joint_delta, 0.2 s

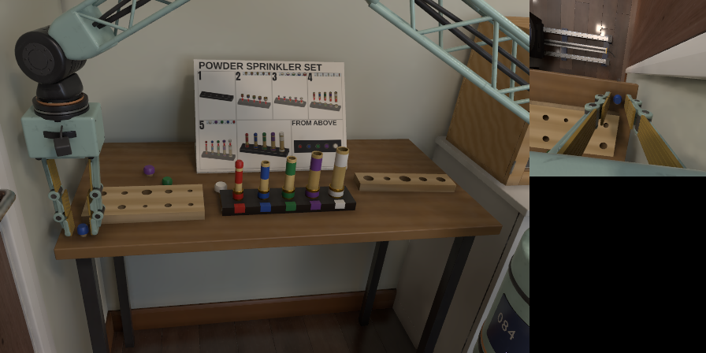R joints 16 55 66 0 59 74, 978 -270 835, 0 0 -100, 100 0 0, 37. Torso joints 20. Base. Camera 766 509 1368, -18 -86 -48, -98 17 6

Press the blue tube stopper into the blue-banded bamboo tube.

R500500499500501500463 B500500500
